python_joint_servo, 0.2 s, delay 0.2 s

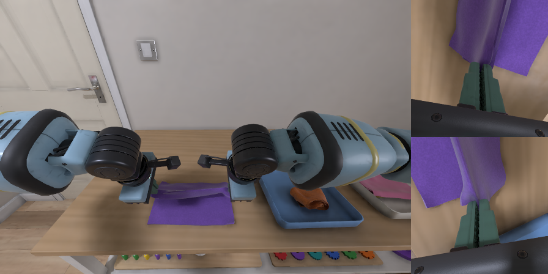R joints 134 29 -92 116 76 -87 -3, 510 -79 849, 36 1 -93, 93 2 36, 3. L joints 145 41 -105 123 80 -77 -6, 507 153 846, 37 0 -93, -93 -1 -37, 3. Torso joints 267. Base. Head 0 32. Camera 245 0 1189, 85 0 -53, 0 -100 0
right.servo_j([2.338, 0.505, -1.608, 2.030, 1.332, -1.514, -0.052])
right.gripper.move(0.003)
left.servo_j([2.530, 0.708, -1.835, 2.145, 1.388, -1.344, -0.099])
left.gripper.move(0.003)
torso.move(0.267)
base.move(0.000, 0.000, 0.000)
head.move(0.000, 0.559)

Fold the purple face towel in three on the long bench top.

right.servo_j([2.303, 0.511, -1.646, 2.152, 1.235, -1.524, 0.073])
right.gripper.move(0.002)
left.servo_j([2.492, 0.723, -1.869, 2.267, 1.264, -1.349, 0.038])
left.gripper.move(0.000)
